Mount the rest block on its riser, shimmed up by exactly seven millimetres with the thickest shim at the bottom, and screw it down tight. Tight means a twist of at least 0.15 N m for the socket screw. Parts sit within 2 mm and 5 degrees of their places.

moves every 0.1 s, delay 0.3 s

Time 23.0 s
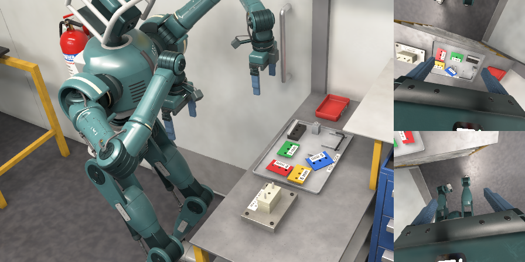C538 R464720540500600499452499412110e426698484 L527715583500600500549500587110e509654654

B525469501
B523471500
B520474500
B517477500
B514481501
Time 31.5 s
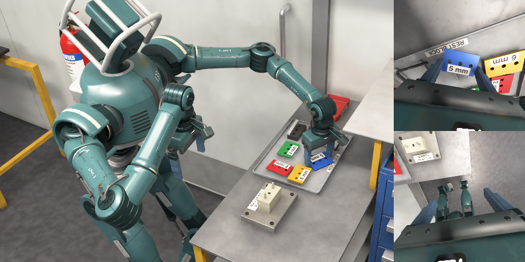C538 R470720500500600499452499412110e432698443 L568778557496600508410500457075e529710616

L476481500499498499500
L472479487498494498500e500488507
L469475472498491498500
L468473461497489497500
L469475456496487496500
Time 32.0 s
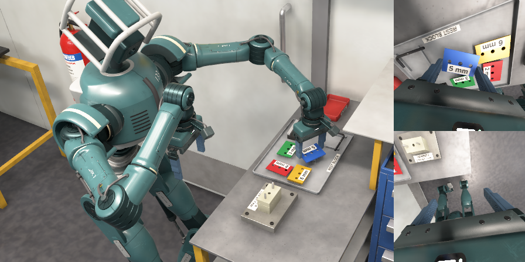C538 R470720500500600499452499412110e432698443 L559768557498600507411501455075e529706623

L469479455496487496500
L468484453496487497500
L466489452495486497500
L465495451494486496500
L466499453494486496500
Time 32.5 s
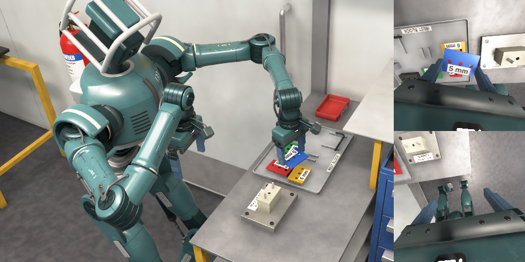C538 R470720500500600499452499412110e432698443 L542755536503600501423503436075e530700614

L470502460495488497500
L476503468496490498500
L486506481
L495507492499498500500
L499505499
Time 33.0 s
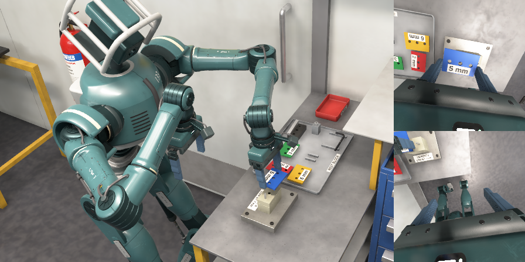C538 R470720500500600499452499412110e432698443 L524754513510599493441500419075e528700594

hold
hold
hold
L501501500
L501504501501500500500
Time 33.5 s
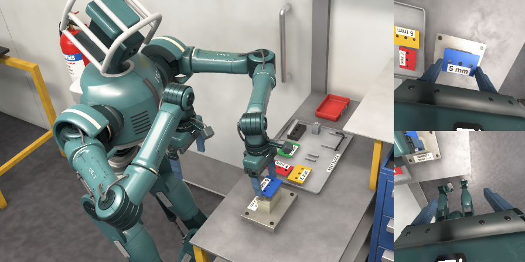C538 R470720500500600499452499412110e432698443 L521756510511599492444499417075e527701589

L501505501e500498499
L500505501
L500505500
L500506500
L500506500
L500506501
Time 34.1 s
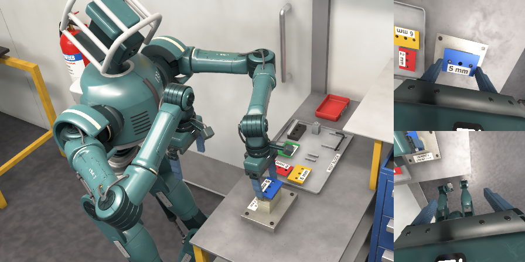C538 R470720500500600499452499412110e432699443 L522758510511599493444500417075e527701589

L500506501
L500506501500500500514
L501504501500500500512
hold
hold
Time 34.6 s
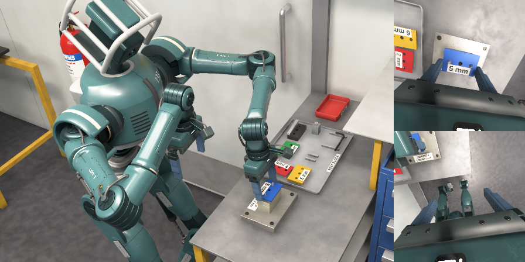C538 R470720500500600499452499412110e432698443 L521761510511599493444500417075e527703589

hold
hold
L500494499
L501486500
L502480506501500501500
L505478517501501501481
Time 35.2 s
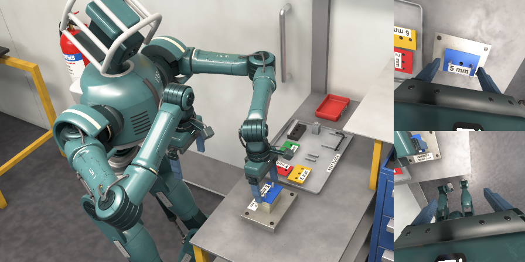C538 R470720500500600499452499412110e432698443 L522762511511599493444500417087e527703590

L512486536502502503500
L517499553503502504500
L519512559503502505500
L518521558503503505500
L515526551503503504500
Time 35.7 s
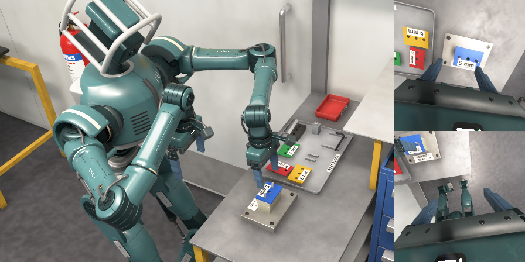C538 R469720500500600499452499412110e432698443 L525753518509599494443500418072e529699597

L512525541502502503500
L509518528502501502500
L506511516
L503505507501500501500
hold
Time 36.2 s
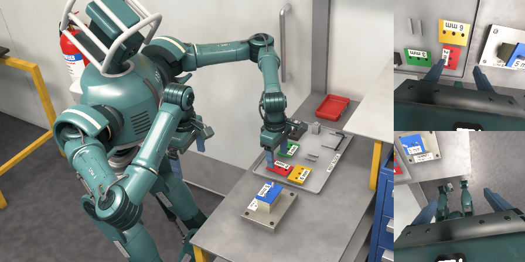C538 R470720500500600499452499412110e432699443 L534764547501600499439499421068e529704623

L500500500
hold
L500501500
L500506501
L499512501500500499492
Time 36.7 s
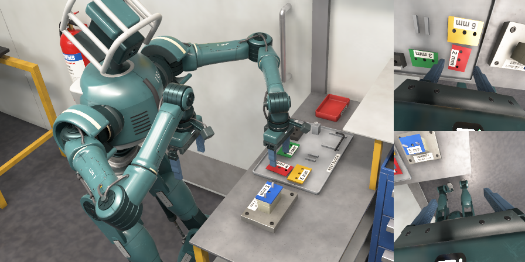C538 R470720500500600499452499412110e432698443 L536767551499600500439500421068e528706627

L499517501
L499520501
L500518501e500504499
L500514500
L500507500
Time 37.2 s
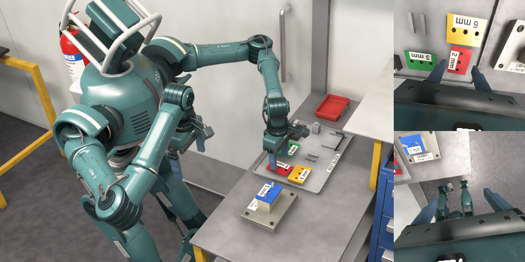C538 R470720500500600499452499412110e432698443 L536772551500600500439500421060e528708627

hold
hold
L500500500500500500484
hold
hold
hold
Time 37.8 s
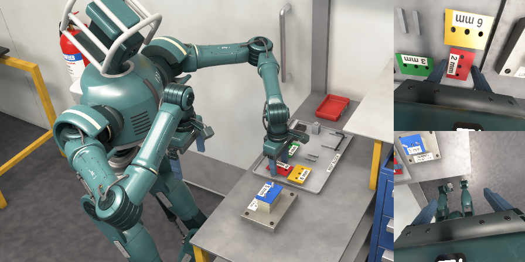C538 R470720500500600499452499412110e432699443 L536778552500600500439500421060e528709626

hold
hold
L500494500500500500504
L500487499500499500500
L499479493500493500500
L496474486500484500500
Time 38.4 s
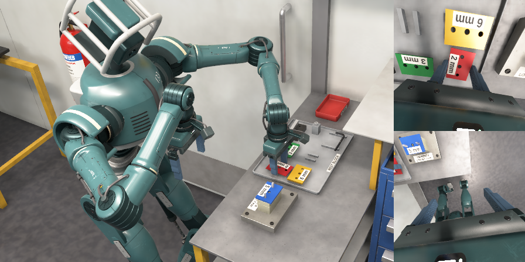C538 R470720500500600499452499412110e432699443 L536778552500600500439500421052e528709626

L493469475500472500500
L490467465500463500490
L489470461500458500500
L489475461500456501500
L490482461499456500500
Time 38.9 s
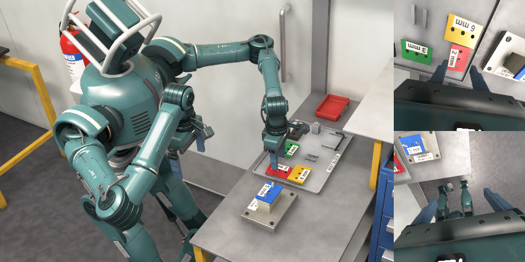C538 R470720500500600499452499412110e432699443 L534766546500600500460500408052e529705621

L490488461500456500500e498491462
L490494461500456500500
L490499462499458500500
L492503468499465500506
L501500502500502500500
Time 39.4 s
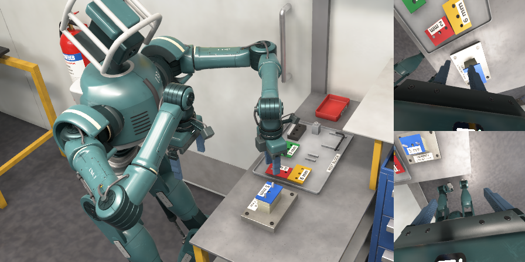C538 R470720500500600499452499412110e432698443 L528754526500600500539500408042e529700600

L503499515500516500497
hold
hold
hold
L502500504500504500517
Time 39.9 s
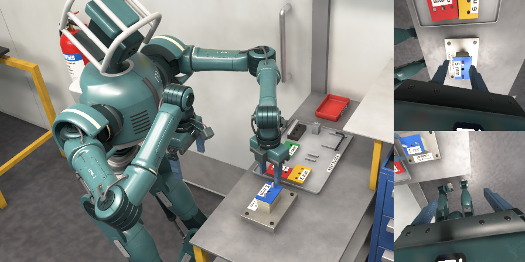C538 R470720500500600499452499412110e432698443 L525753519500600500565500424048e528700593

L503500509500509500500
L505501515500517500500
L508503521500525500500
L511507530500533500500
L513511536500539500500
